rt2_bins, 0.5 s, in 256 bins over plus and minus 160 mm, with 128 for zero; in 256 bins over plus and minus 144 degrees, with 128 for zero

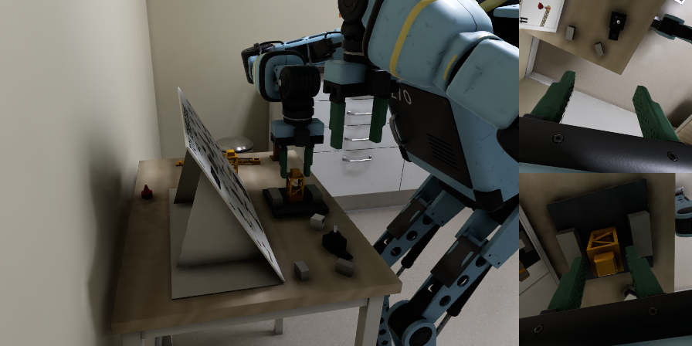R 375 -27 84, 0 1 -100, -100 5 0, 45. L 363 224 250, 0 1 -100, -98 -17 0, 66. Base. Camera 668 781 456, -23 -89 -40, -97 25 1

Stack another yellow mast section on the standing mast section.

0 141 108 163 128 128 101 102 128 128 128 128 128 128 101 128 128 128
